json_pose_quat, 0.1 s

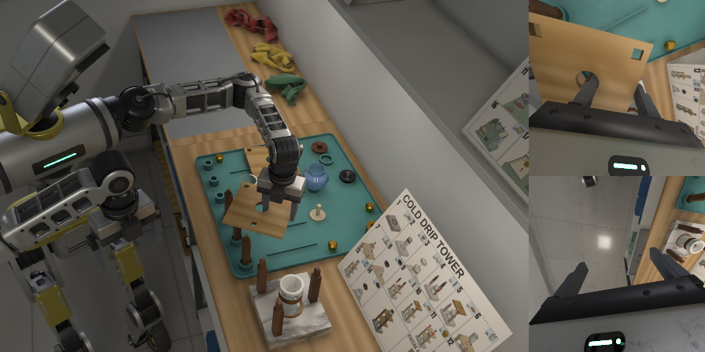R 403 5 361, 0 0 -100, 0 100 0, 110. L 387 414 185, 0 0 -100, 85 52 0, 62. Base. Camera 1059 -234 1205, -54 48 -69, 63 77 4
{"right": {"position": [0.403, 0.005, 0.361], "rotation": [0.000, 0.000, 1.000, 0.000], "gripper": 0.110}, "left": {"position": [0.387, 0.414, 0.185], "rotation": [0.002, 0.489, 0.873, 0.000], "gripper": 0.062}, "base": [0.000, 0.000, 0.000]}

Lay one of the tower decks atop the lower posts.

{"right": {"position": [0.403, 0.004, 0.361]}, "left": {"position": [0.390, 0.403, 0.188], "rotation": [0.002, 0.417, 0.909, 0.000], "gripper": 0.043}}
